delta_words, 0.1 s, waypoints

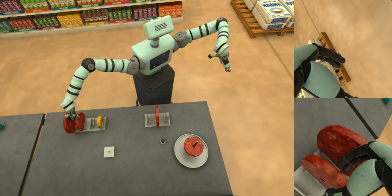R -603 1053 473, 30 95 6, -95 30 -4, 39, tips 13 13 104, 20 65 105, 5 65 105. L 514 913 800, 29 80 53, -46 -36 81, 75, tips 13 4 104, 20 -83 106, 5 -83 105. Base. Camera 2051, -6 86 51, 100 6 0

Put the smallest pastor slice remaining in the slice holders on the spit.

R left 16 up 4 away 18 tipnear 2 tipleft 2 open 1t500500500i500501500m500499500 L right 0 tipaway 0t500501500m500500500 B500500500
